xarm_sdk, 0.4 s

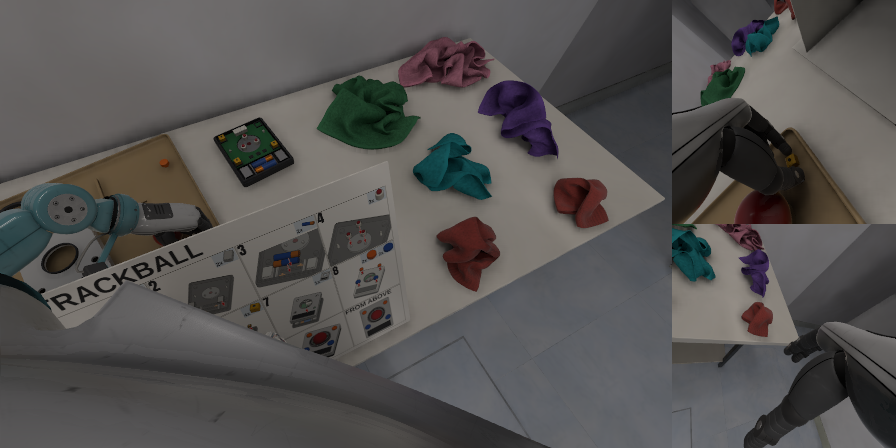R 392 -410 189, 0 0 -100, 100 0 0, 96, tips 15 -12 123, 21 106 124, 4 106 125. L 288 366 20, 3 -3 -100, -76 65 -4, 10, tips 15 -29 125, 16 -65 125, 6 -43 74. Base. Head 20 60. Camera 123 23 568, 47 17 -87, 34 -94 0
right.set_servo_cartesian([391.8, -409.8, 188.6, -180.0, 0.0, 90.0])
right.set_gripper_position(850)
right.move_thumb(15.0, -11.9, 123.1)
right.move_index(21.2, 105.6, 124.2)
right.move_middle(4.0, 106.2, 125.3)
left.set_servo_cartesian([288.1, 366.2, 19.9, -177.5, -0.3, -130.7])
left.set_gripper_position(85)
left.move_thumb(15.3, -29.3, 124.7)
left.move_index(15.5, -64.6, 125.0)
left.move_middle(6.3, -43.4, 74.2)
base.move(0.0, 0.0, 0.0)
head.move(20.0, 60.1)

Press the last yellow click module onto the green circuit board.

right.set_servo_cartesian([391.6, -410.0, 188.7, -180.0, 0.0, 90.0])
left.set_servo_cartesian([288.0, 366.0, 19.9, -177.3, -0.3, -130.6])
left.set_gripper_position(63)
left.move_thumb(15.2, -32.9, 124.0)
left.move_index(15.5, -62.6, 125.0)
left.move_middle(6.2, -43.2, 74.1)
base.move(-0.2, 0.1, 0.0)
head.move(19.9, 60.2)
